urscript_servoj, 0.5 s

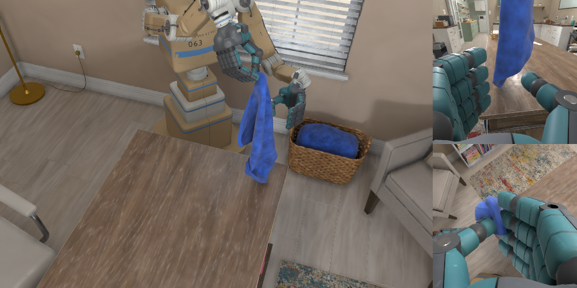R joints 112 25 32 26 -100 96, 793 -156 1293, 60 18 -78, 15 -98 -11, 0, tips 0 -26 177, 43 0 182, 14 0 182, -14 0 182, -43 0 182. L joints 35 18 90 82 -48 39, 728 69 963, 61 -79 0, -79 -61 0, 51, tips 0 40 180, 43 -37 184, 14 -37 184, -14 -37 184, -43 -37 184. Torso joints 367. Camera 1728 -751 2145, -61 31 -73, 45 89 0
servoj([1.9545, 0.4441, 0.5517, 0.4568, -1.7406, 1.6733]) # right
rq_move(255) # right
set_thumb([0.000, -0.026, 0.177]) # right
set_index([0.043, 0.000, 0.182]) # right
set_middle([0.014, 0.000, 0.182]) # right
set_ring([-0.014, 0.000, 0.182]) # right
set_little([-0.043, 0.000, 0.182]) # right
servoj([0.6126, 0.3102, 1.5642, 1.4307, -0.8434, 0.6812]) # left
rq_move(172) # left
set_thumb([0.000, 0.040, 0.180]) # left
set_index([0.043, -0.037, 0.184]) # left
set_middle([0.014, -0.037, 0.184]) # left
set_ring([-0.014, -0.037, 0.184]) # left
set_little([-0.043, -0.037, 0.184]) # left
set_torso([0.367])

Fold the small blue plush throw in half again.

servoj([1.9407, 0.4629, 0.6001, 0.4518, -1.7880, 1.3439]) # right
set_thumb([0.000, -0.010, 0.172]) # right
set_index([0.043, -0.007, 0.179]) # right
set_middle([0.014, -0.006, 0.179]) # right
set_ring([-0.014, -0.007, 0.179]) # right
set_little([-0.043, -0.007, 0.179]) # right
servoj([0.6207, 0.3123, 1.5707, 1.4456, -0.8633, 0.6841]) # left
rq_move(171) # left
set_index([0.043, -0.036, 0.184]) # left
set_middle([0.014, -0.036, 0.184]) # left
set_ring([-0.014, -0.036, 0.184]) # left
set_little([-0.043, -0.038, 0.184]) # left
